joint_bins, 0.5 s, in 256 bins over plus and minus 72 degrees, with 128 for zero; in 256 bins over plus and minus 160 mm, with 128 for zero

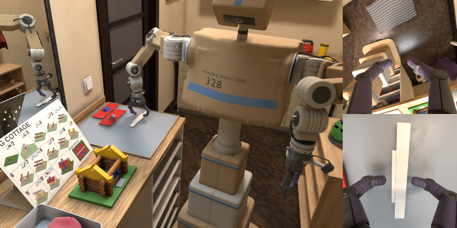R joints 93 137 -142 98 -47 -15 -46, -131 -574 30, -17 -1 -99, -9 100 0, 43, tips 0 -32 130, 0 28 131. L joints 109 41 -104 109 -84 13 -38, 372 289 268, 0 0 -100, 97 -25 0, 29, tips 0 23 146, 0 -22 147. Torso joints 583. Base. Camera 1085 265 841, -78 -40 -48, -47 88 3

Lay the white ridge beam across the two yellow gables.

136 126 119 120 132 128 125 82 128 130 128 128 129 128 128 128 128 128 128 128 128 58 128 128 128 128 128 128 128 128 128 128
